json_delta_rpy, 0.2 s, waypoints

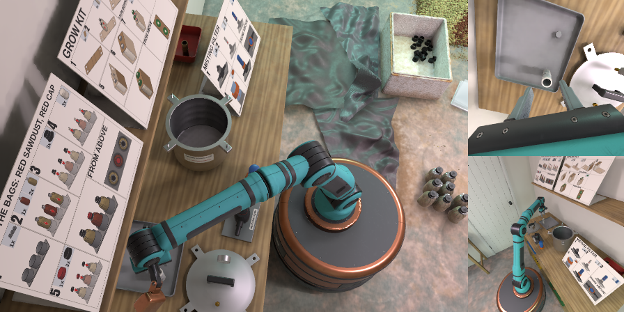R 481 703 140, 1 -1 -100, -64 -77 0, 52. Base. Camera 136 876 1546, 20 -40 -89, -87 -49 2

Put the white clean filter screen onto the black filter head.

{"arm": {"position": {"x": -3.6, "y": 5.4, "z": -14.4}, "rotation": {"roll": 0.4, "pitch": 0.4, "yaw": 0.2}}, "base": {"forward": 0.2, "left": -1.0, "turn_left": 0.1}}
